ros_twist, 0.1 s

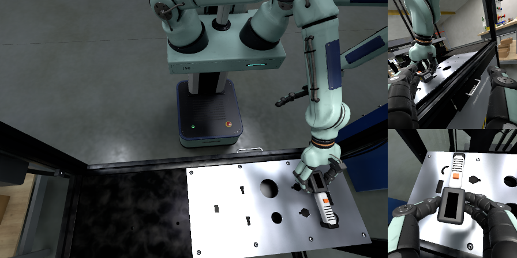R 700 248 51, 57 20 -80, 13 -98 -15, 47, tips 0 -34 176, 15 36 178, -15 35 178. L 437 260 93, 70 -72 -2, -69 -66 -29, 152, tips 0 92 177, 15 -91 178, -15 -91 178. Camera 763 -213 724, -41 6 -91, 9 100 2

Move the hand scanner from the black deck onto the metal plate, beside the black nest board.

right_twist: {linear: {x: 0.001, y: 0.006, z: -0.028}, angular: {x: 0.00, y: 0.00, z: 0.00}}
right_gripper: {position: 0.032}
right_thumb: {thumb_x: 0.000, thumb_y: 0.000, thumb_z: 0.000}
right_index: {index_x: 0.000, index_y: 0.000, index_z: 0.000}
right_middle: {middle_x: 0.000, middle_y: 0.000, middle_z: 0.000}
left_twist: {linear: {x: 0.000, y: 0.000, z: 0.000}, angular: {x: 0.00, y: 0.00, z: 0.00}}
left_gripper: {position: 0.152}
left_thumb: {thumb_x: 0.000, thumb_y: 0.000, thumb_z: 0.000}
left_index: {index_x: 0.000, index_y: 0.000, index_z: 0.000}
left_middle: {middle_x: 0.000, middle_y: 0.000, middle_z: 0.000}
